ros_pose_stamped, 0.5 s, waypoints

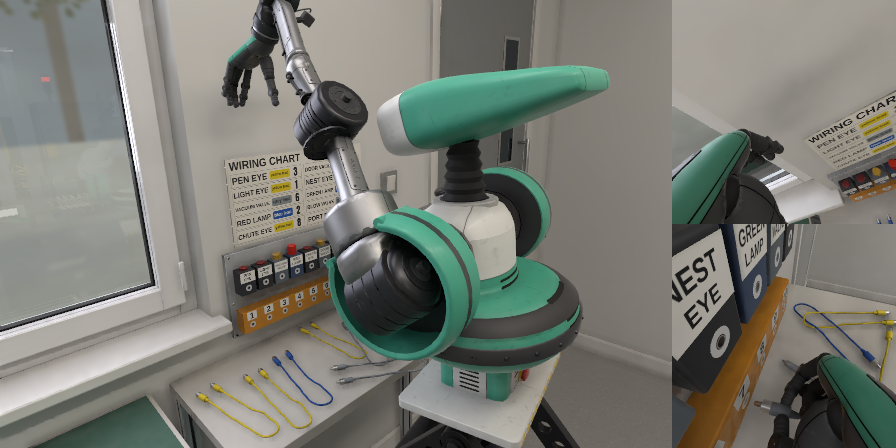R 523 -343 84, 49 6 -87, -24 -95 -21, 2, tips 18 34 107, 19 57 109, 6 45 63, -10 43 56, -22 42 51. L 515 -20 690, 3 0 -100, -100 0 -3, 96, tips 15 12 123, 21 -106 124, 4 -106 125, -13 -107 122, -28 -104 102. Base. Camera -227 649 666, 60 -75 -27, -79 -61 -5
right_pose: {position: {x: 0.5227, y: -0.3426, z: 0.0841}, orientation: {x: -0.956, y: 0.143, z: -0.247, w: 0.070}}
right_gripper: {position: 0.0020}
right_thumb: {thumb_x: 0.0182, thumb_y: 0.0338, thumb_z: 0.1066}
right_index: {index_x: 0.0191, index_y: 0.0569, index_z: 0.1086}
right_middle: {middle_x: 0.0065, middle_y: 0.0446, middle_z: 0.0627}
right_ring: {ring_x: -0.0102, ring_y: 0.0432, ring_z: 0.0559}
right_little: {little_x: -0.0216, little_y: 0.0419, little_z: 0.0509}
left_pose: {position: {x: 0.5147, y: -0.0199, z: 0.6901}, orientation: {x: -0.706, y: 0.708, z: -0.012, w: 0.011}}
left_gripper: {position: 0.0960}
left_thumb: {thumb_x: 0.0150, thumb_y: 0.0120, thumb_z: 0.1231}
left_index: {index_x: 0.0211, index_y: -0.1056, index_z: 0.1242}
left_middle: {middle_x: 0.0040, middle_y: -0.1062, middle_z: 0.1253}
left_ring: {ring_x: -0.0126, ring_y: -0.1069, ring_z: 0.1215}
left_little: {little_x: -0.0282, little_y: -0.1044, little_z: 0.1022}
base: {forward: 0.0000, left: 0.0000, turn_left: 0.000}

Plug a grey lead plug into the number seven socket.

right_pose: {position: {x: 0.5277, y: -0.3443, z: 0.0845}, orientation: {x: -0.956, y: 0.144, z: -0.247, w: 0.070}}
right_gripper: {position: 0.0000}
right_thumb: {thumb_x: 0.0195, thumb_y: 0.0418, thumb_z: 0.1033}
right_index: {index_x: 0.0203, index_y: 0.0497, index_z: 0.1046}
right_middle: {middle_x: 0.0065, middle_y: 0.0446, middle_z: 0.0626}
right_ring: {ring_x: -0.0104, ring_y: 0.0435, ring_z: 0.0555}
right_little: {little_x: -0.0212, little_y: 0.0419, little_z: 0.0509}
left_pose: {position: {x: 0.5149, y: -0.0199, z: 0.6901}, orientation: {x: -0.706, y: 0.708, z: -0.012, w: 0.011}}
base: {forward: 0.0001, left: 0.0000, turn_left: 0.000}
